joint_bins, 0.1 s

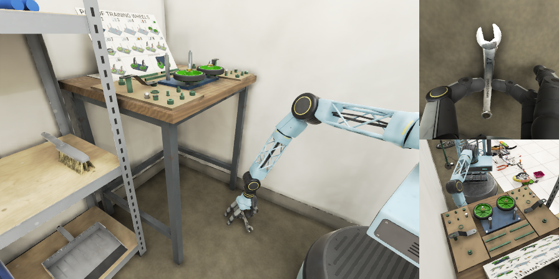R joints 15 92 22 82 -75 20 -7, 681 38 28, 1 4 -100, 42 91 4, 10, tips 0 -20 157, 30 100 174, 0 14 160, -30 101 173. Torso joints 147. Base. Camera 154 719 1012, 70 -53 -49, -59 -81 3

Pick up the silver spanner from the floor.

125 123 124 135 125 124 136 0 128 128 128 128 128 128 128 128 128 128 128 128 128 128 128 128
